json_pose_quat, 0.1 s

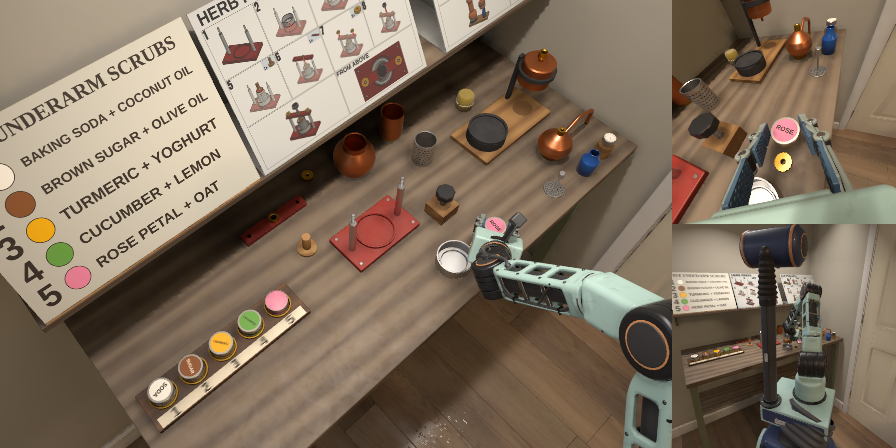R 652 246 61, 80 -6 -60, -7 -100 0, 51. Base. Camera -103 410 1174, 51 14 -85, 26 -97 0
{"arm": {"position": [0.652, 0.246, 0.061], "rotation": [0.016, 0.895, -0.033, 0.445], "gripper": 0.051}, "base": [0.000, 0.000, 0.000]}

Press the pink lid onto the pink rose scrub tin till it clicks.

{"arm": {"position": [0.647, 0.254, 0.077], "rotation": [0.018, 0.895, -0.033, 0.445], "gripper": 0.041}}
